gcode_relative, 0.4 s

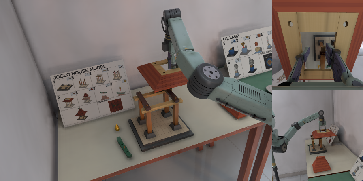R 755 172 288, 1 0 -100, -99 15 -1, 50. Base. Camera -43 701 768, 79 -32 -53, -43 -90 -10

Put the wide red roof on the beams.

G91 G1 X-40.1 Y86.1 Z-6.1 A0.0 B0.1 C0.2 S52.1
